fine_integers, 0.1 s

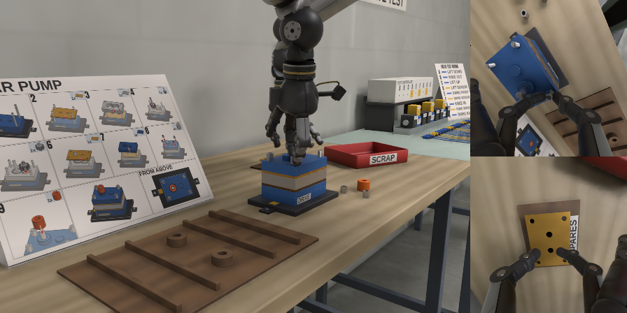R 644 -238 69, 0 1 -100, -100 1 0, 24, tips 0 -22 145, 23 103 129, 0 20 147, -23 102 129. L 416 52 115, 9 -10 -99, -78 60 -14, 9, tips 0 15 146, 23 -103 128, 0 -12 144, -23 -104 128. Base. Camera -32 738 287, 65 -73 -21, -75 -66 -1
64414,-23773,6874,-22088,22293,86,2436,0,-2206,14535,2303,10299,12861,0,2000,14652,-2303,10234,12929,41620,5232,11479,-13631,27769,-2041,861,0,1458,14550,2303,-10335,12821,0,-1173,14413,-2303,-10371,12795,0,0,0

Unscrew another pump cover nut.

64413,-23760,6903,-22090,22299,68,2440,0,-2299,14548,2303,10292,12869,0,2041,14641,-2303,10227,12936,41521,5300,11506,-13631,27779,-2036,0,0,986,14400,2303,-10341,12814,0,-464,14128,-2303,-10377,12788,-11,-1,1
